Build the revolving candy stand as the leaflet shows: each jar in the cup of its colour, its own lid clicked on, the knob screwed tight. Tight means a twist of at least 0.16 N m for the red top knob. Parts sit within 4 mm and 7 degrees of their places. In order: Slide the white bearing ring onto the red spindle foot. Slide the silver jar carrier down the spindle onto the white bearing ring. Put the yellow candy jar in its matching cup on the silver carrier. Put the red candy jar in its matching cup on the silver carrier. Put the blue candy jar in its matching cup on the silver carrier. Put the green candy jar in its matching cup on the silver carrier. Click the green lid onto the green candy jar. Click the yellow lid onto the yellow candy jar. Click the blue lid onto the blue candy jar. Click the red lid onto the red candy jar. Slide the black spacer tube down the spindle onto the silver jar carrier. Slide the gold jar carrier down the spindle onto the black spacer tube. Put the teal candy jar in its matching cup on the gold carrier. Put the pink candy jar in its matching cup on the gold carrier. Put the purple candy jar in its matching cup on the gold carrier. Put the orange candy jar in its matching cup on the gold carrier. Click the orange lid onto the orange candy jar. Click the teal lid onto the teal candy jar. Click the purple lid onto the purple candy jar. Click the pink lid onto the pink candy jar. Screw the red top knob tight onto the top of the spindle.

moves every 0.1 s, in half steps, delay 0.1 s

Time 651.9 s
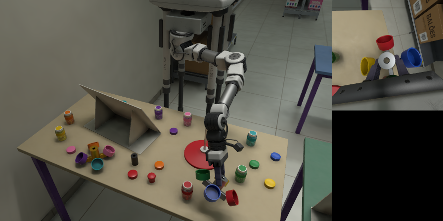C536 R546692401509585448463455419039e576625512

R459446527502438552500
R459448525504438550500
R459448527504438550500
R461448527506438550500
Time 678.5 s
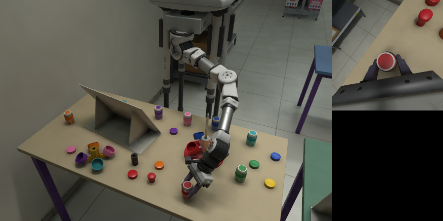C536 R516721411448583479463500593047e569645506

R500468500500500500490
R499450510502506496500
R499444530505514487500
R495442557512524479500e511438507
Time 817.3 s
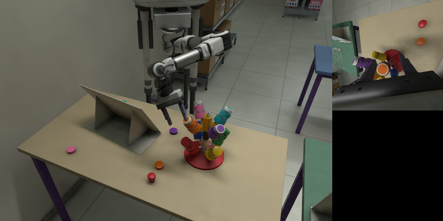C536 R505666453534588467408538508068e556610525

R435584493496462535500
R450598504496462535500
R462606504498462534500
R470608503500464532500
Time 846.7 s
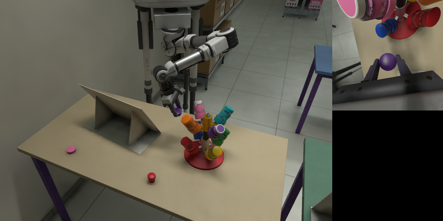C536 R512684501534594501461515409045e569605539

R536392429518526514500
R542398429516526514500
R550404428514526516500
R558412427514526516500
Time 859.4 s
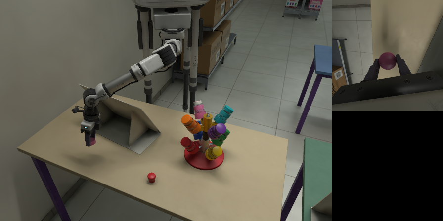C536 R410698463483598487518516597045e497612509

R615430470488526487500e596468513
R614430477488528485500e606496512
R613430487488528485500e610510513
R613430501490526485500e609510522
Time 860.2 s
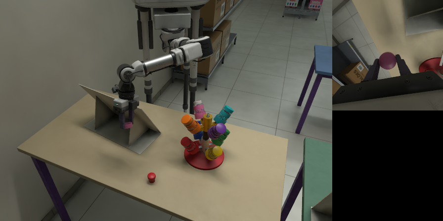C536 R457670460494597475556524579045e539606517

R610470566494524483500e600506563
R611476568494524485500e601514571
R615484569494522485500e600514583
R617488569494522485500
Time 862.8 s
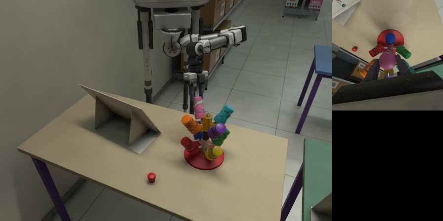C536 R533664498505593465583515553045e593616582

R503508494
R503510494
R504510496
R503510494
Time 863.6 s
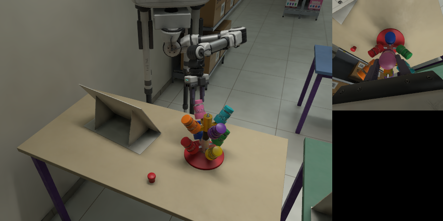C536 R534667496506593465583515553045e593617581

R500502498
hold
hold
hold
R500500500
hold
hold
hold
R500500500500500500515
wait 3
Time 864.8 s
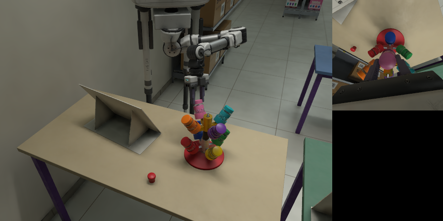C536 R534667496506593465583515553045e593617581

hold
hold
R500498500
R495486509
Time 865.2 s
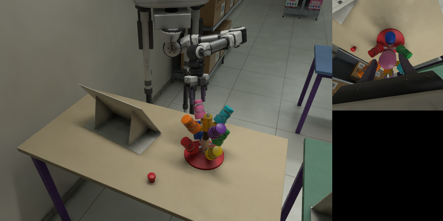C536 R534667495506593465583515553060e593617581

R490470519500498500500
R478460523500494502500
R464462516502488504500
R433482494507480507500
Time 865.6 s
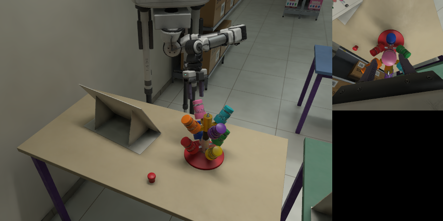C536 R531661499506593465582516556060e593614582

R406502471509472511500
R393522448512464515500
R396532434512460515500
R404542423512458515500
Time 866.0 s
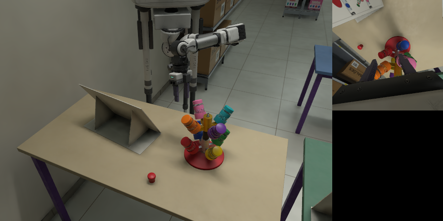C536 R512662492505596473566517573060e585607563

R416548415512456513500
R433556409512454513500
R447562406512454513500e433542405
R461570404513454511500e436556415
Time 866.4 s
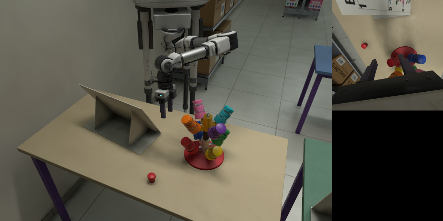C536 R496672475503598483539514591060e570608538

R466576401513456509500
R471580403513456507500
R471582405511458507500
R469588409511462505500
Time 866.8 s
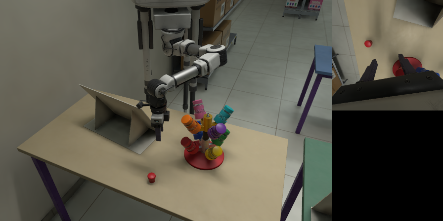C536 R488687456502600494508506599060e556619522

R468592413508466503500
R468594417504478502500
R473590425
R482576446
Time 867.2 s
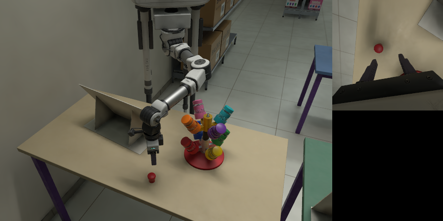C536 R480707437500600500488500599060e533635509

R490556467
R500532484
hold
hold
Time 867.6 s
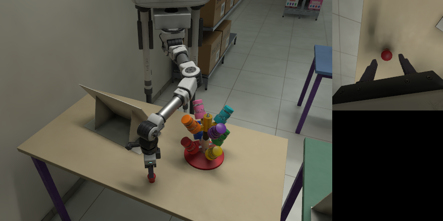C536 R479715433500600500488500599060e527640508

hold
R500500500
Re492480497
Re487464495
Re483452496
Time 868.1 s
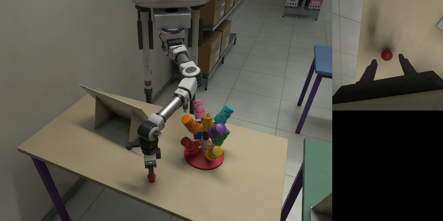C536 R479715433500600499489501599060e527640508

Re481444494
R502496498500500500500
hold
hold
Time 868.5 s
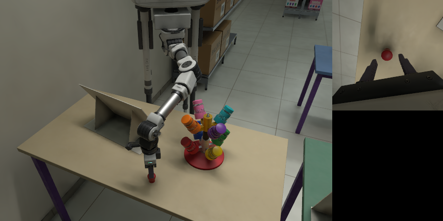C536 R479715433500600499489501599060e524632507

hold
hold
R500512498
R500526498
R502540498
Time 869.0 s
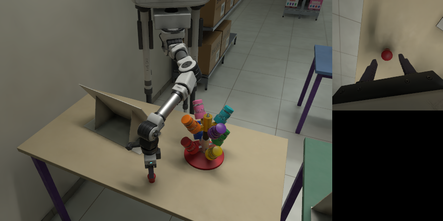C536 R479716432500600500489500599060e524634507

R502544500
R502536500
R500524500
R500514498
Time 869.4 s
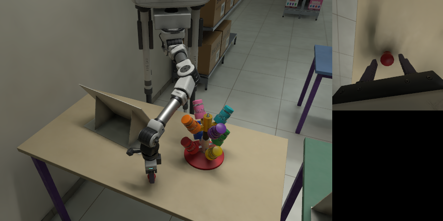C536 R479724432500600500489500599060e522638507

R500512500
hold
hold
R500500500
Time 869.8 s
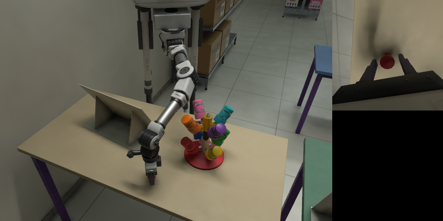C536 R479726432500600500489500599060e522639507

hold
hold
R500500500500500500460
R500500500500500500460
R500500500500500500460
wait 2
R500500500500500500460
R500500500500500500463
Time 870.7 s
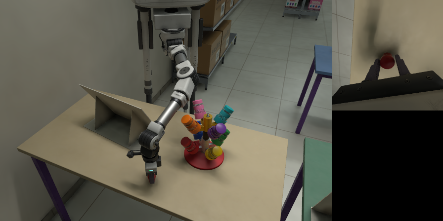C536 R479726432500600500489500599037e522639507

hold
R500488500
R500468500
R507438507
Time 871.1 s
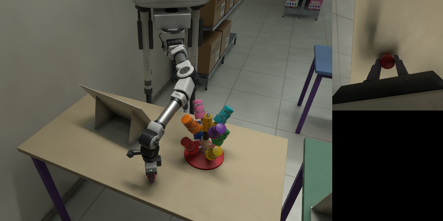C536 R479725432500600500489500599036e522639507

R518414520
R535402538
R546402553
R550404563
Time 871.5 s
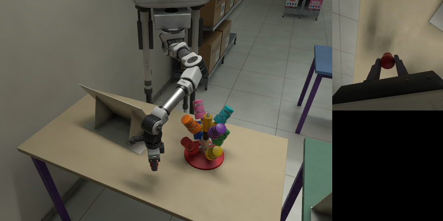C536 R485705439500600499489501599036e535623511

R549410571
R545414579
R542418588
R539422594e572446568
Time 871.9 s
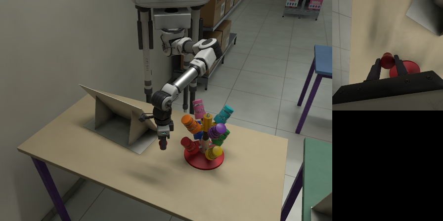C536 R494690452500600499489501599036e547611519

R536426603e581476571
R538426602e585504571
R545424595e577502576
R559428578e565492577
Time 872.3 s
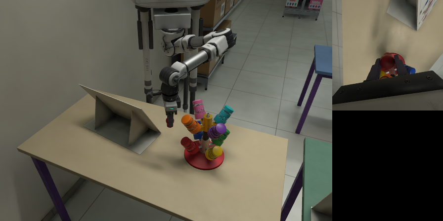C536 R502674472500600499489501599036e564604534

R574434552e558506570
R593440519e549514559
R610450491e538512550
R618458474
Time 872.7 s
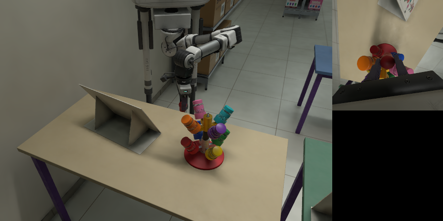C536 R521660479500600499489501599036e578605550

R617466464
R595478465
R561492473
R534502484
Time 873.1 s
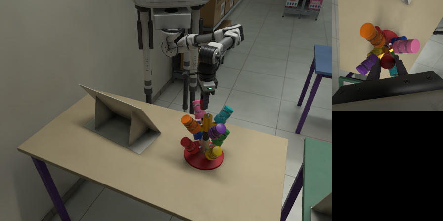C536 R539655473500600500489500599036e580606554

R519504490
R511504495
hold
hold
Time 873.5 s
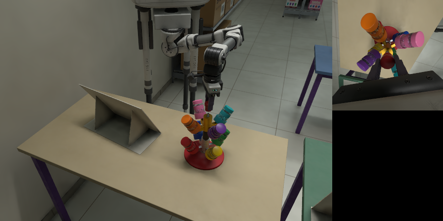C536 R543656471500600500489500599036e580606553

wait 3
R500502500
R500506500
R502512500
R502514500
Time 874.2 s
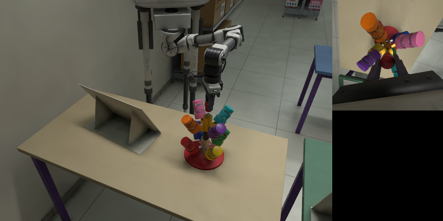C536 R543657471500600500489500599036e580607553

R502514502
R500512502
R500510500
R500510500
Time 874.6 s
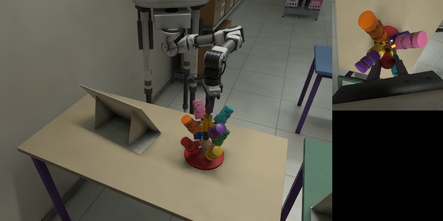C536 R543659472500600500489500599036e581608554

R500510500
R500510500
R498510500
R498514500
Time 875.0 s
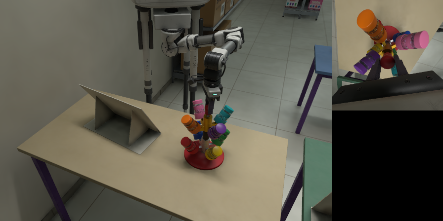C536 R543661471500600499489501599036e581609554

R500512500
R500508500
hold
hold
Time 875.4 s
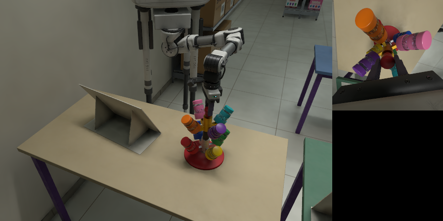C536 R543663471500600500489500599036e581610553

R500500500
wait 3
R498502500500546500500
R498504500500592500500
R498504500500616500500
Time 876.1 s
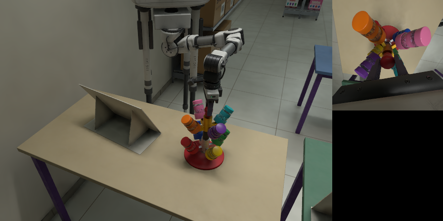C536 R543663471500600499509501600036e581610553

R498504500500616500500
R498502500500618500500
R498502500500618500500
R498502500500618500500
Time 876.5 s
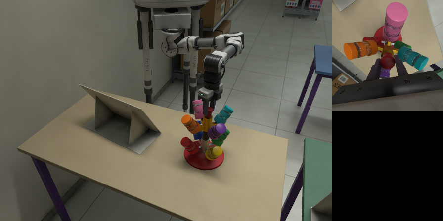C536 R543663471500600499584500554036e582615552

R498502502500618500500
R498502502500618500500
R498502502502618500500e501526492
R498502502502618500500
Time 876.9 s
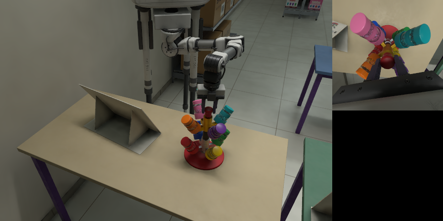C536 R543663471500600500597500475036e583619551

R498502502502620500500e499514494
R498502502500620500500e498488500
R498504502500618500500
R498502502500618500500
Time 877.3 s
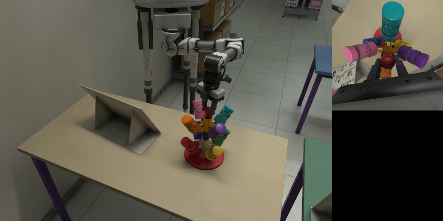C536 R543663471500600500556500417036e583620551

R500502502500618500500
R500502502500618500500e500496502
R500502502500618500500e498482502
R500502502500618500500
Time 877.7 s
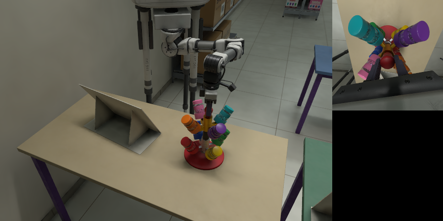C536 R543663471500600500468500405036e583619551

R500502500500618500500
R500502500500618500500
R500502500500618500500
R498502500500618500500e498488502
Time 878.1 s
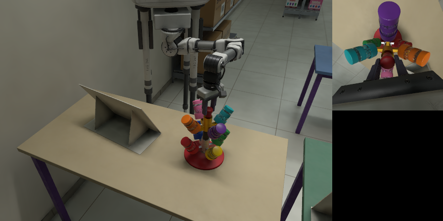C536 R543663471500600500413500450036e583621551

R498502500500610500500
R500502500500572500500
R500502500500530500500
hold
